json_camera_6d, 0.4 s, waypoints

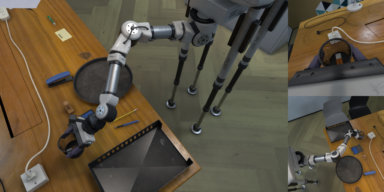R -314 201 808, -76 61 22, -45 -74 50, 79. Camera 934, -1 -55 -83
{"arm": {"position": [-0.314, 0.201, 0.808], "rotation": [-0.467, -0.286, -0.837, -0.449, -0.738, 0.503], "gripper": 0.079}}

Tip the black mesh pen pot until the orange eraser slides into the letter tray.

{"arm": {"position": [-0.291, 0.196, 0.783], "rotation": [-0.504, -0.360, -0.785, -0.388, -0.717, 0.579], "gripper": 0.069}}
